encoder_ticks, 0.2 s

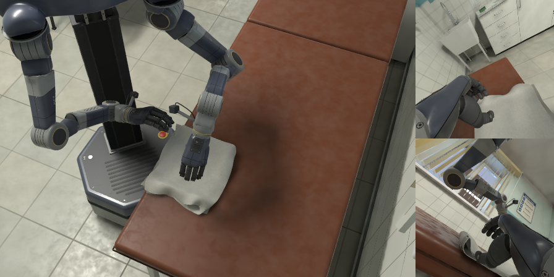R joints 11 29 -143 79 94 88 -56, 241 138 745, 65 64 -41, 30 29 91, 44, tips 15 17 124, 21 76 126, 4 76 125, -13 77 122, -28 79 109. L joints 54 46 -72 101 56 -73 -2, 486 132 828, -8 -11 -99, -81 59 0, 36, tips 15 -21 124, 21 -72 126, 4 -73 125, -13 -73 121, -27 -75 109. Torso joints 511. Camera 1214 -85 2073, -53 21 -82, 36 93 0
2177,2374,426,2946,3115,3047,1414,44,15,17,124,21,76,126,4,76,125,-13,77,122,-28,79,109,2660,2567,1224,3193,2683,1215,2030,36,15,-21,124,21,-72,126,4,-73,125,-13,-73,121,-27,-75,109,511

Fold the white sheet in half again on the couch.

2156,2376,439,2936,3099,3023,1430,44,15,18,124,21,76,126,4,76,125,-13,77,122,-28,78,109,2660,2567,1224,3194,2683,1215,2030,37,15,-21,124,21,-72,126,4,-73,125,-13,-73,121,-27,-75,109,511
